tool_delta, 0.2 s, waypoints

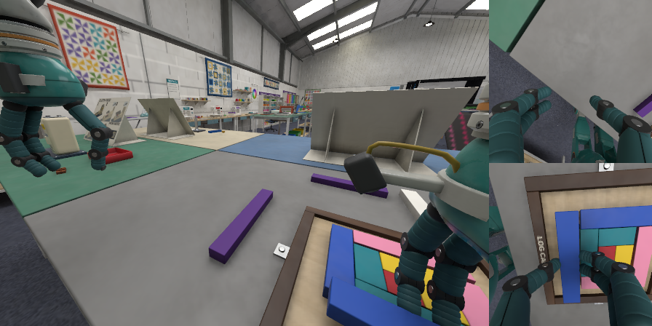R 146 162 71, 0 100 0, 51 0 86, 25, tips 0 -22 145, 12 19 146, -12 19 147. L -280 86 248, 0 100 0, 99 0 15, 57, tips 0 38 145, 12 -36 147, -12 -37 147. Base. Camera 217, 0 33 94, 100 0 0

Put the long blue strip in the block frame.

R504502504500500499486t500512496i500493497m500489496 L500500500500500499499t500500500i500500500m500500500 B500500500
